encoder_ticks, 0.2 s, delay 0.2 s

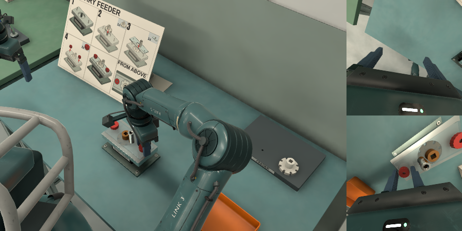R joints 138 17 -127 100 -45 69 101, 417 -64 86, 0 0 -100, 67 74 0, 34. L joints -31 133 36 77 126 -95 13, 473 396 179, 0 0 -100, 0 -100 0, 110. Torso joints 255. Base. Camera -117 -350 874, 63 23 -74, 35 -94 0
3620,2237,603,3190,1538,2835,3203,34,1692,3564,2458,2921,3478,971,2196,110,255,0,0,2048

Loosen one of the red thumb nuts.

3665,2204,547,3190,1598,2798,3716,34,1693,3563,2458,2921,3478,970,2196,110,255,0,0,2048
